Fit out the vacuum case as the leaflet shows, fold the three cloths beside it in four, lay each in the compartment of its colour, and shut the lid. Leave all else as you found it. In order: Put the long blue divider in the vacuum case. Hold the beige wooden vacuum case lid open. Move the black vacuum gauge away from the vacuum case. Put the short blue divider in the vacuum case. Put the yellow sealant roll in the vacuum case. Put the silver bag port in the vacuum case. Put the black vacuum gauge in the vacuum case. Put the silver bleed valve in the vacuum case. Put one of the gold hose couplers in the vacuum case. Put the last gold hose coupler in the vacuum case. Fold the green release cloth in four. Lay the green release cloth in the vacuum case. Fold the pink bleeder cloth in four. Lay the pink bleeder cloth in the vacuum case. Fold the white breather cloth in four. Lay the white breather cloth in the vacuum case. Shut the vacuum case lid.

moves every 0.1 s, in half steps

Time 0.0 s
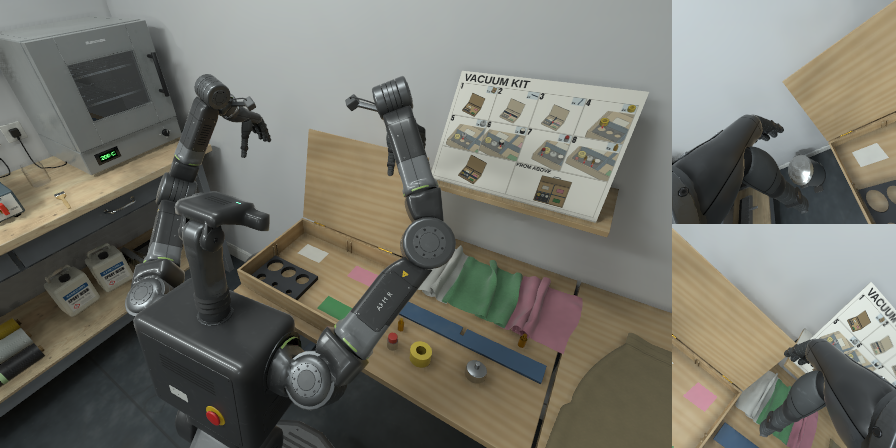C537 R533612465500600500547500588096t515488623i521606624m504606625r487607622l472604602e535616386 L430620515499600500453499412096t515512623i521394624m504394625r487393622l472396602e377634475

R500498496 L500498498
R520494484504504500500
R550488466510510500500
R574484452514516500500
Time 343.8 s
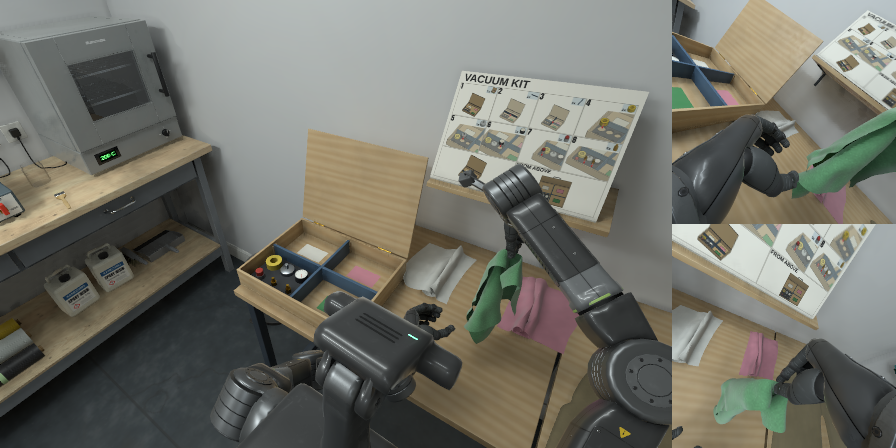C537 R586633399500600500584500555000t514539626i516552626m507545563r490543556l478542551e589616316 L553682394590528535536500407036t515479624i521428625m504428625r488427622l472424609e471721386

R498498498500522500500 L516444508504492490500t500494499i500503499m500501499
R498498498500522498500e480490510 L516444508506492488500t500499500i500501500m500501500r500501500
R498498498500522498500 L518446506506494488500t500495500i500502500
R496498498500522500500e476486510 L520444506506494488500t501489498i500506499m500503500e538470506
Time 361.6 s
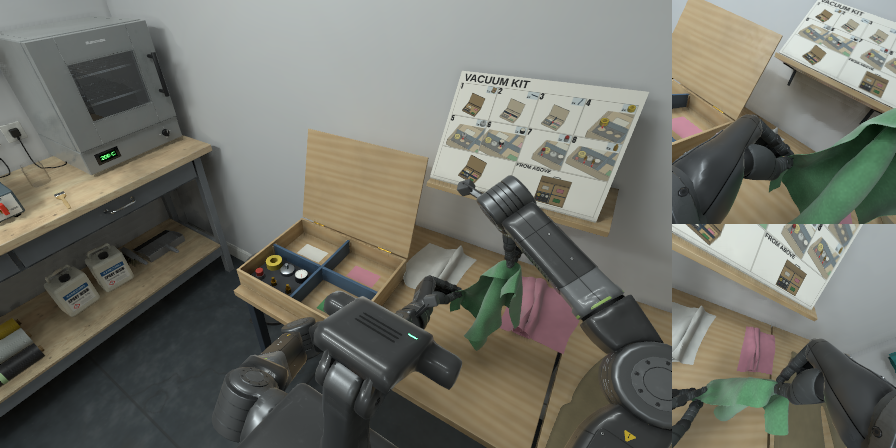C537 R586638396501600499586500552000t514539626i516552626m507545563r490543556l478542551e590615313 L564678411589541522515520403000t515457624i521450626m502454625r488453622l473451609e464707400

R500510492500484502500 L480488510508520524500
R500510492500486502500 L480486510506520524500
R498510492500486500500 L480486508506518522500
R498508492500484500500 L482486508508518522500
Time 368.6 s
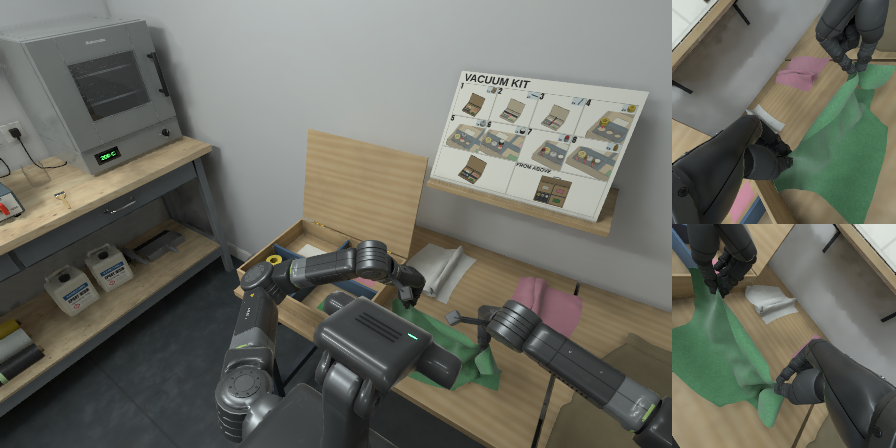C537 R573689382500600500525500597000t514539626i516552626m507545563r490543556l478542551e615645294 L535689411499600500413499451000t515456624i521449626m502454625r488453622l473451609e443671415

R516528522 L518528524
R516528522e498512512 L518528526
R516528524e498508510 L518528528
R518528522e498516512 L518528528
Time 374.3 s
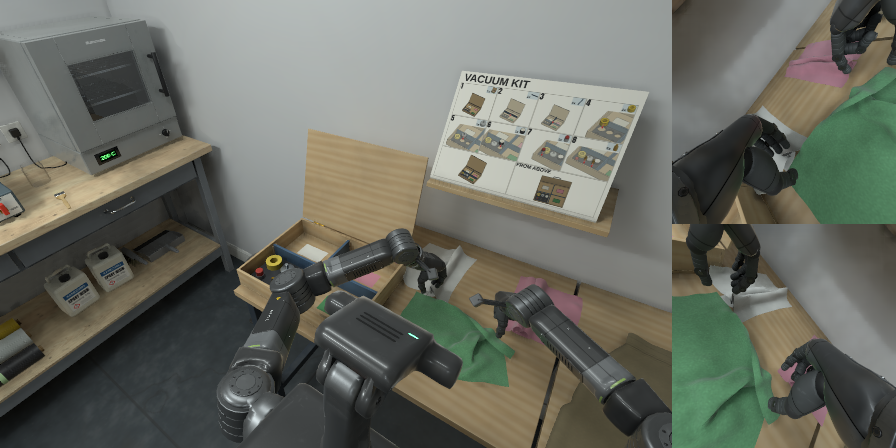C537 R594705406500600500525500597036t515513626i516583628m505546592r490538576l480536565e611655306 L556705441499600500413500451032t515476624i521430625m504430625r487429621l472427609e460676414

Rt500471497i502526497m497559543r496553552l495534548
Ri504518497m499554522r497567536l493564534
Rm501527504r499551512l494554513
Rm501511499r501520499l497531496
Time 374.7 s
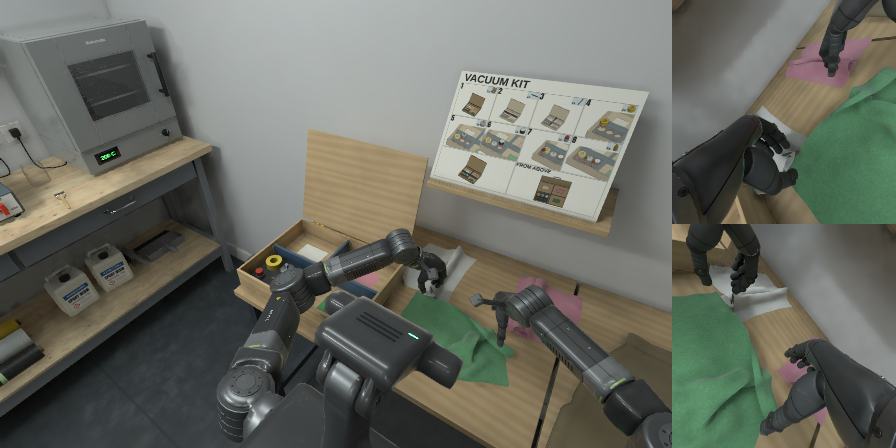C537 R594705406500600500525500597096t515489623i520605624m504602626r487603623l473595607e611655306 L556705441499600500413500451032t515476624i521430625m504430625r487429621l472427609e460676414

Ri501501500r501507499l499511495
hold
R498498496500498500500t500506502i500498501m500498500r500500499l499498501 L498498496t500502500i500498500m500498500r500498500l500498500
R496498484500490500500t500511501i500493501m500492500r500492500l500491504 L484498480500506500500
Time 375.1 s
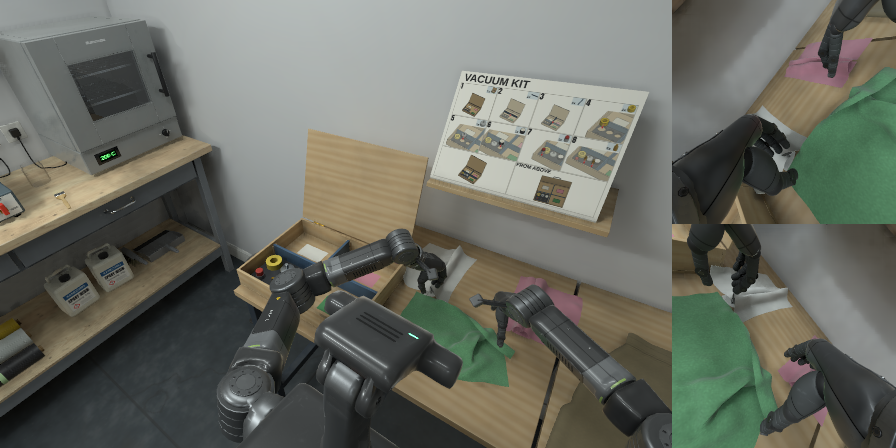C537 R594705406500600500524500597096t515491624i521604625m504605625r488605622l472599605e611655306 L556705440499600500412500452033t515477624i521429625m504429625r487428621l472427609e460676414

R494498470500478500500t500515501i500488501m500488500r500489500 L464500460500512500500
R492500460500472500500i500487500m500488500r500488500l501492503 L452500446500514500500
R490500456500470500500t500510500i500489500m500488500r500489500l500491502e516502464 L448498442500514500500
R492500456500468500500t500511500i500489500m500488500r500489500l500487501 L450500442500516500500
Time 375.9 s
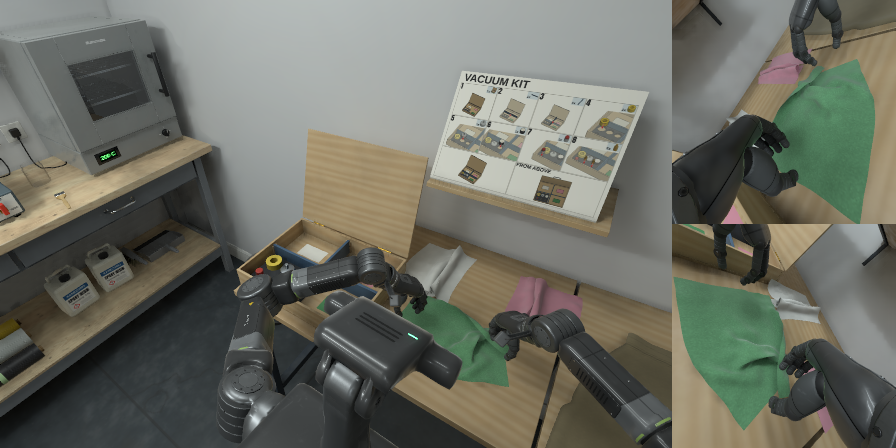C537 R591706389500600500482500598040t515519625i521575626m504575625r488576622l472575609e618658291 L536706418499600501404500472035t515478624i521428625m504428625r487427621l472426609e439680413

R492500456500470500500t500498500i500498500m500499500r500499500l500499500 L450502444500514500500
R494510466500472500500t500502500i500498500m500497500r500498500 L458510452498512502500
R496522478500476500500t501508498i500494499m500495499 L470522462498512500500
R498530486498480502500t500501500i500498500m500499500r500499500 L478530470500510500500
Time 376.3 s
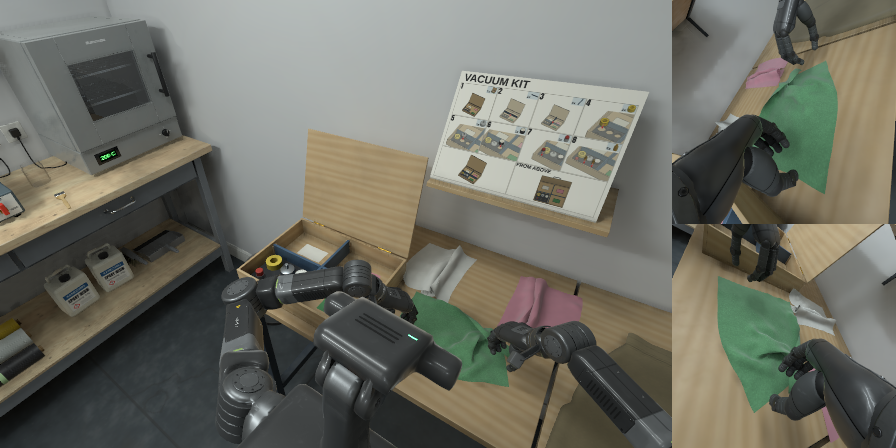C537 R590709383500600500463500593033t515523624i521571625m504572625r488574622l472575609e619661286 L528709409500600501402500481035t515478624i521428625m504428625r487427621l472426609e429680412

R498530488498482502500t500501500m500499500r500499500 L480530472500510500500
R498520490500488500500 L486520478
R498506494
hold
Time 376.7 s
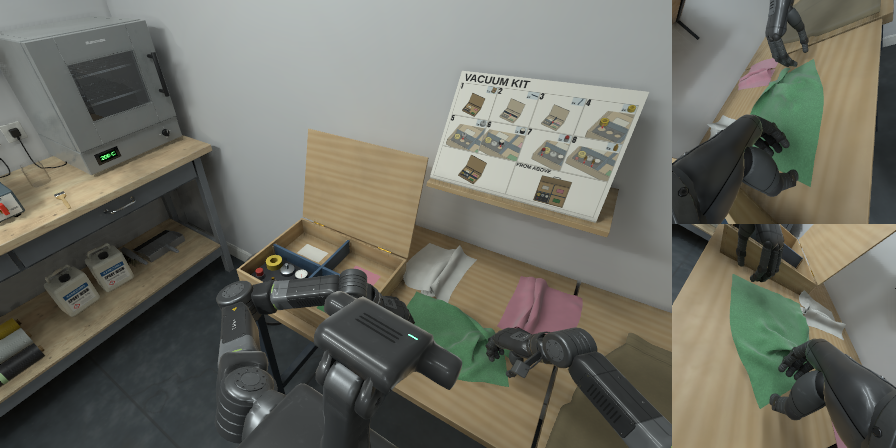C537 R589713382500600500457500590035t515522624i521572626m504572625r488573622l472574609e619664285 L526713406500600501401500484035t515478624i521428625m504428625r487427621l472426609e426682410

hold
hold
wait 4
R498510500e498498504 L500508498
R498522502 L500520496
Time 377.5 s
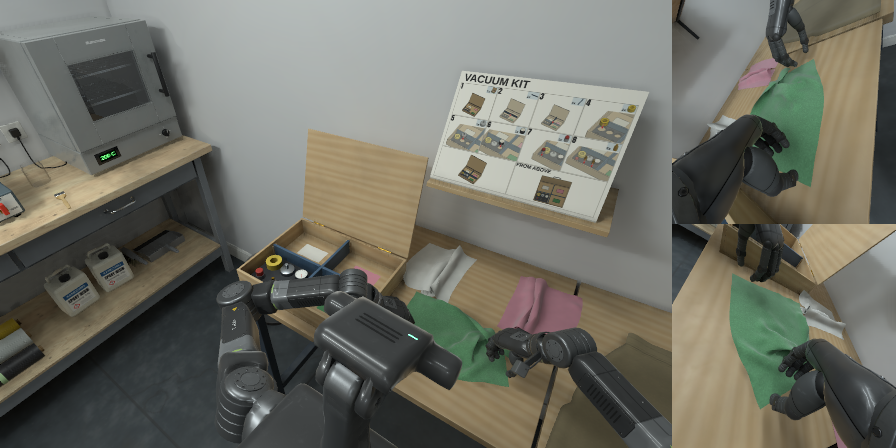C537 R589714382500600500457500590035t515522624i521572626m504572625r488573622l472574609e619664285 L526714406500600501401500484035t515478624i521428625m504428625r487427621l472426609e426682410

R498526502 L498526496
R498526500 L496526496
R498524500 L498522498
R498520500 L498520496
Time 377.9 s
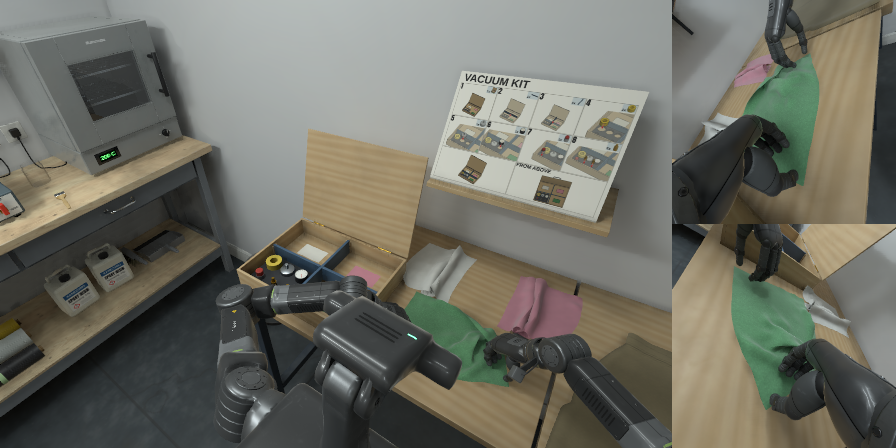C537 R589719382500600500457500590035t515522624i521572626m504572625r488573622l472574609e619666286 L526719405500600501401500484035t515478624i521428625m504428625r487427621l472426609e425684409

R498510498 L500512498
hold
R498498498
hold
hold
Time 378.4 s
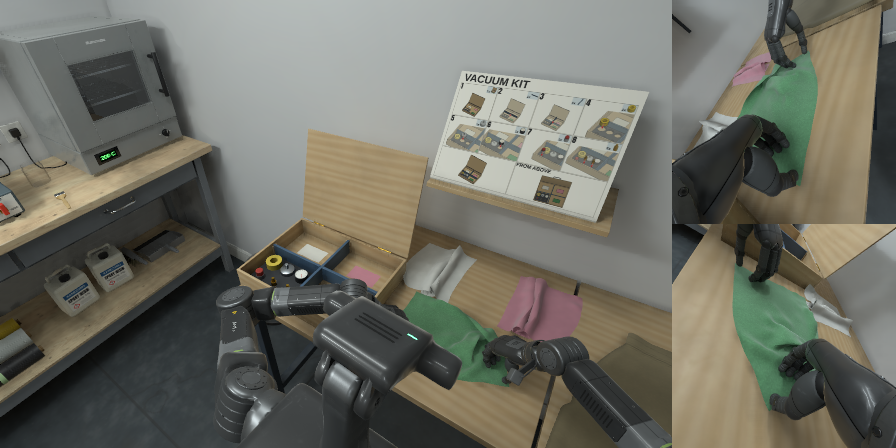C537 R589721383500600500457500590035t515522624i521572626m504572625r488573622l472574609e619667286 L526721405500600501401500484035t515478624i521428625m504428625r487427621l472426609e424685409

hold
R500500498 L498498498
R500502498 L498502498
R500504498 L498504498
L500504500
R500506498 L500504500
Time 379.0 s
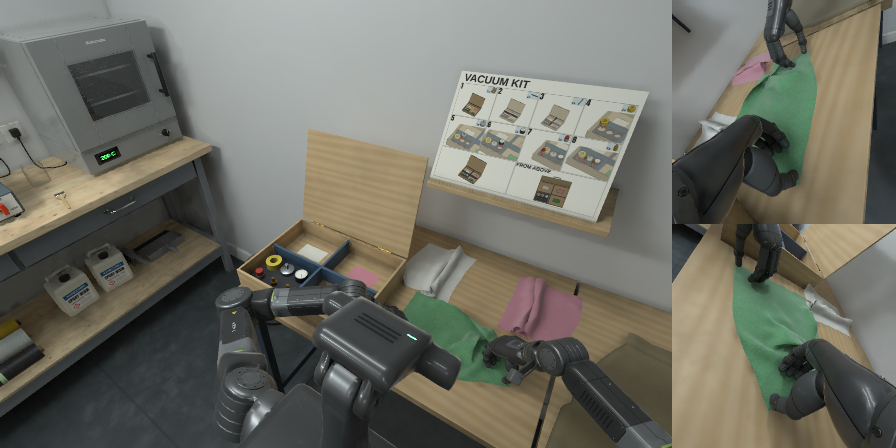C537 R589721383500600500457500590035t515522624i521572626m504572625r488573622l472574609e619667286 L526722405500600501401500484036t515478624i521428625m504428625r487427621l472426609e424685409

Rt500499500 L500506500
hold
Ri501500500
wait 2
Li500500501
Rt500505500i500495500m500495500r500494500l500495500 Lt500495500i500503500m500504500r500504500l500505500
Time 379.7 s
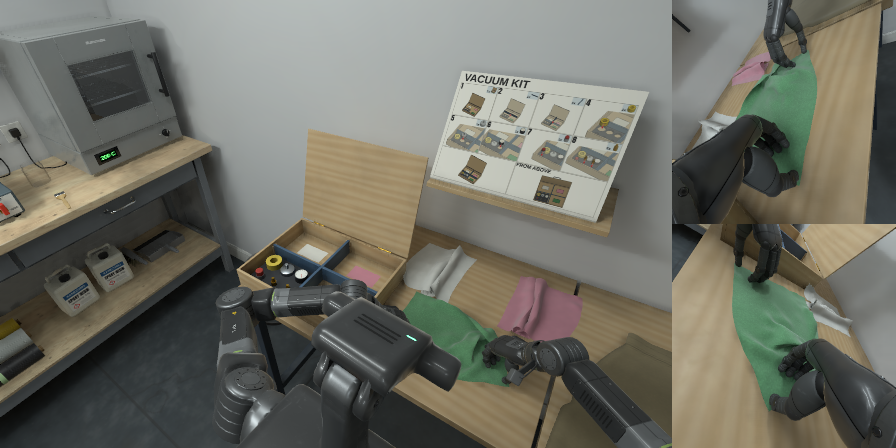C537 R589721383500600500457500590035t515521624i521572625m504572625r488573622l472574609e618667286 L526722405499600501401500484036t515479624i521428625m504428625r487427621l472426609e425685409

R500504498 L498504498i500504500
Ri500495500m500495500l500495500 L498504498i500505500m500505500r500504500l501505500
Rt500505500i500495500m500495500r500494500l500495500 Lt500495500m500504500r500504500l501505500
Ri500495500m500495500r500494500l500495500 Lt500495500i500504500m500504500r500504500l500505500
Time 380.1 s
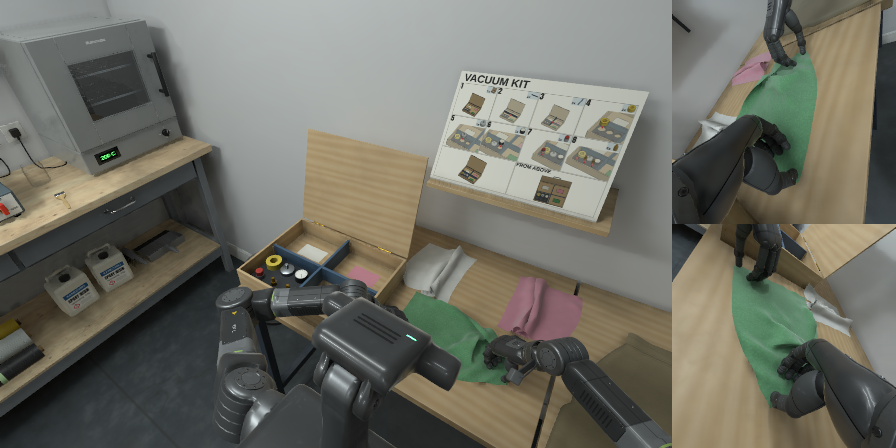C537 R589721383500600500457500590026t515526624i521567626m504566625r488566622l472569609e618667286 L526722405500600501401500484028t515476624i521433625m504433625r487432621l473431609e425685409

Rt500505500i500495500m500495500r500494500l500494500 L498502500t500495500i500505500m500505500r500504500l500505500
R498504496t500505500i500494500m500495500r500494500l500494500 Lt500494500i500505500m500505500r500504500l500505500
Rt500505500i500494500m500495500r500494500l500494500 Lt500494500i500505500m500505500r500504500l500505500
Rt500505500i500494500m500495500r500494500l501494500 L500504498t500494500i500505500m500505500r500504500l500505500
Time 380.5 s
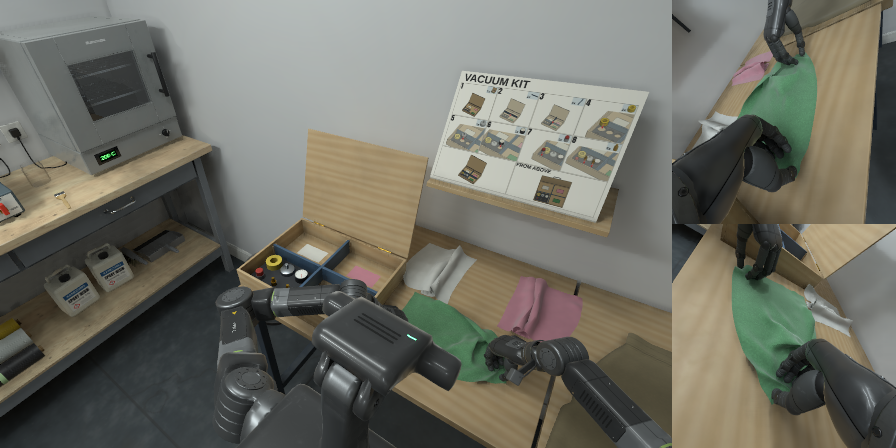C537 R589721383500600500457500590014t515530625i521560626m504560625r488559622l472561609e618667286 L526722405500600501401500484019t515472625i521438625m504439625r487437621l472438609e424685409

Rt500505500i500494500m500495500r500494500l501494500 Lt500494499i500505500m500505500r500504500l500505500
Rt500505500i500494500m500495500r500494500l500494500 L500504498t500493499i500505500m500505500r500504500l500505500
Rt500506500i500494500m500495500r500494500l500494500 Lt500493499i500505500m500505500r500504500l500505500
Rt500506500i500493499m500495500r500494499l500494500 Lt500495500i500506500m500505500r500504500l500506500
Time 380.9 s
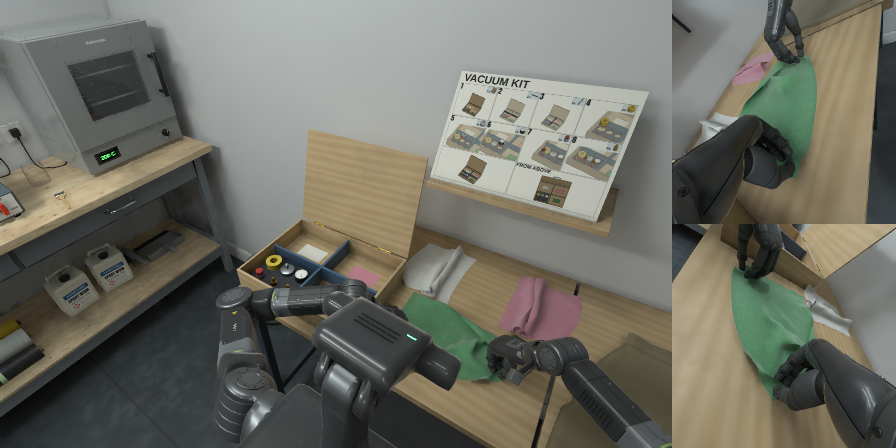C537 R589721383500600500457500590003t515536625i521554626m504554625r488551622l472554610e618667286 L526722405500600501401500484006t515465624i521443626m504445625r487442621l472444609e425685409

R500506496t500506500i500493499m500495500l500495500 Lt500496500i500506500m500505500r500504500l500506500
Rt500507500m500494500 Lt500496500i500506499m500505500r500504500l501505500
Rt500508498i499494498m500497499r500499500 Lt500495500i500507498m500505500r500505500
R500506496t502522492i498487495m501494497 Lt500495500m500504500r500505500
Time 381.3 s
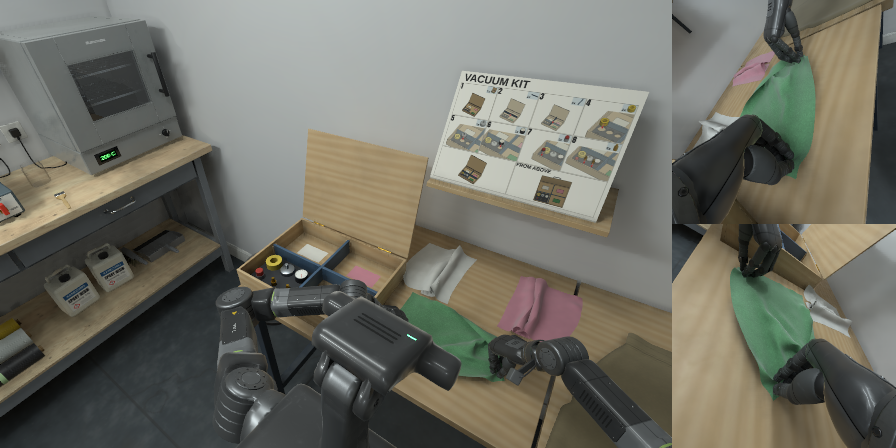C537 R589721383500600501457500590000t515537626i522552626m504550627r488547621l472549610e619667286 L526722405500600501401500484000t515461624i521450625m504451625r487447621l473450610e424685409

Rt503533485i497481492m501490495 L498504498500500502500t500495500m500503500r500505500
R500504496t504536482i497479490m501489494 Lt500493499r500504500
L498504500t500493499r500503500
Lt500492498i499502499m500502499
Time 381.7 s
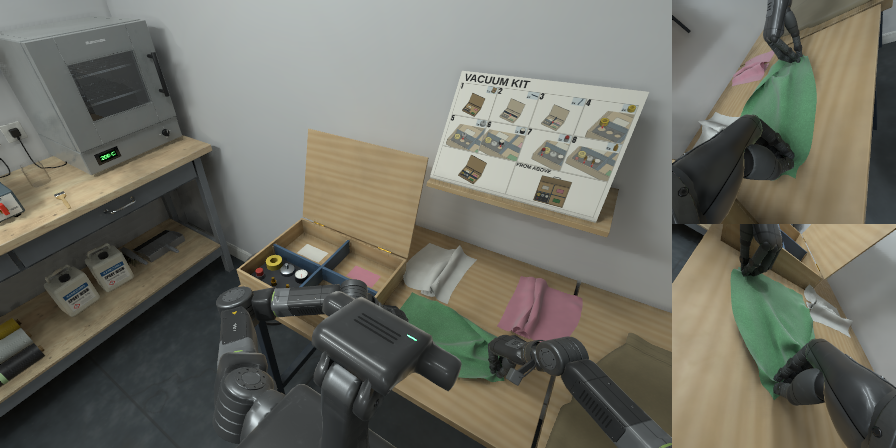C537 R589721383500600500457500590000t515539625i522552626m504551626r488547621l472549610e618667286 L526722405500600501401500484000t515459625i522450625m504452626r487452622l473451609e425685409

Rt504535483 Lt502483493i499508497m501505497
Lt503472487i498515494m501508496
Lt504469484i498518492m501509495
hold
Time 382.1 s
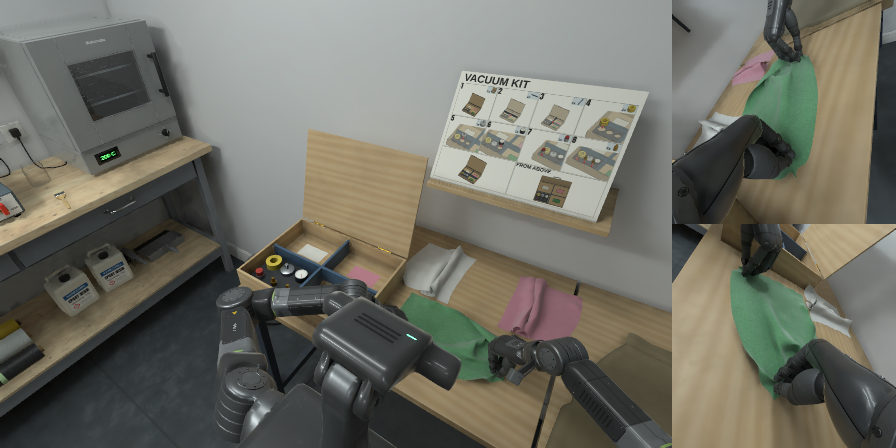C537 R589721383500600500457500590000t515539625i522552626m504551626r488547621l472549610e619667286 L526722405500600501401500484000t515454623i523450626m504455625r487453621l473451609e425685409

Li496518492
hold
R502504498 Li498519491
hold
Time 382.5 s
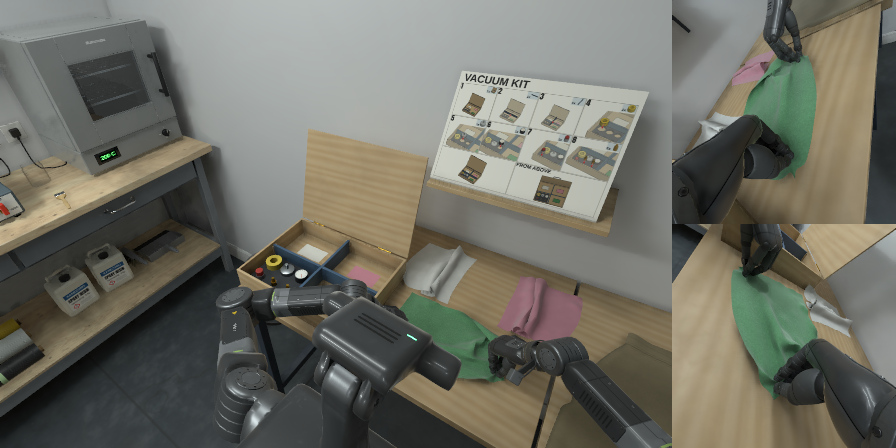C537 R589721383500600500457500590000t515539625i522552626m504551626r488547621l472549610e619667286 L526722405500600501401500484000t514453623i521449626m504455625r487453621l473451609e425685409

hold
Lt505473486
hold
Li496517492
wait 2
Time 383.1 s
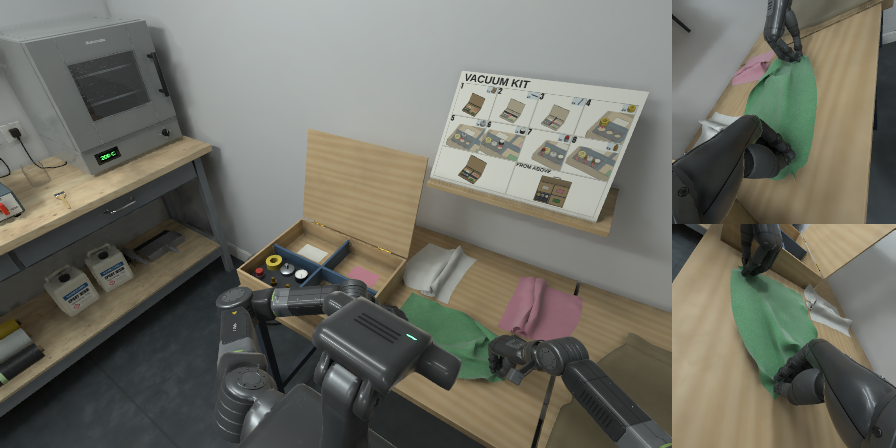C537 R589721383500600500457500590000t515539625i522552626m504551626r488547621l472549610e619667286 L526722405500600501401500484000t514452623i523450626m504454625r487453621l473451609e425685409

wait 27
R500500496 L498498498
R500494496 L498492496
R500490498 L498488498
R500486498 L500484498
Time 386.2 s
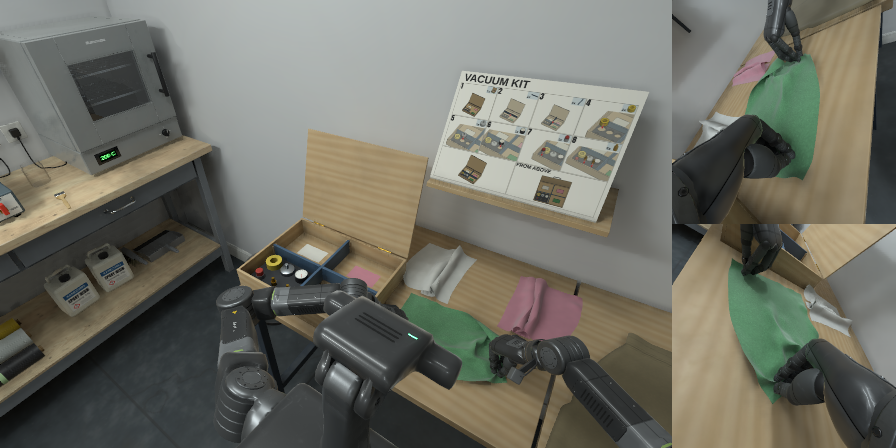C537 R589720383500600500457500590000t515539625i522552626m504551626r488547621l472549610e619667286 L526721405499600501401499484000t514451623i523450626m504454625r487453621l473451609e425685409

R496482498 L500482498
R496480498 L502480498
R496478498 L502478500
R496478496 L504478502t501505502i498500500m500495501r500496500l500496500
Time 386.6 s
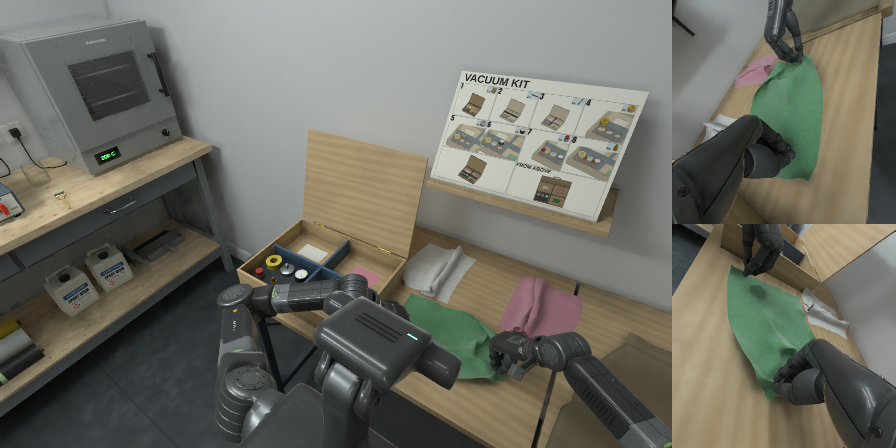C537 R588716382500600500457500590000t515539625i522552626m504551626r488547621l472549610e619665286 L526717405499600501401500484000t514452623i523450626m504454625r487453621l473451609e425683409

R496476496 L502478500
R496478496 L502480500m500496500
Lt500502500
R498496498 Lt501497499i499506498m500499500
